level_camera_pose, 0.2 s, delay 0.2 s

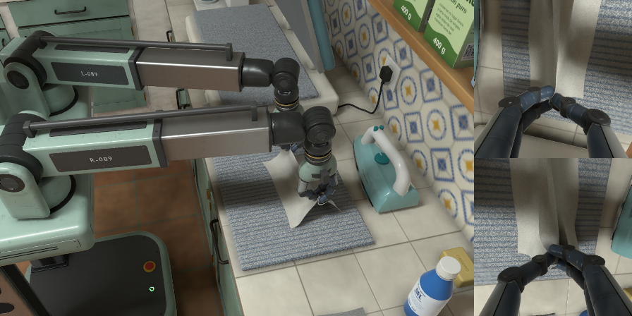R 199 842 675, 13 99 4, 94 -13 30, 0, tips 0 -4 143, 12 2 144, -12 8 146. L 146 841 849, 13 99 4, -94 13 -30, 0, tips 0 6 143, 12 -7 146, -12 -6 146. Camera 1816, 0 72 69, 100 0 0
R550710419513599504594487530000t500500500i500500500m500500500 L536710462513599504406513470000t500500500i500500500m500500500

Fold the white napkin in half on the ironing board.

R557699421539591513587459527000t500509496i500496498m500490496 L543699464540591512413541472000t500491496i500508497m500508497
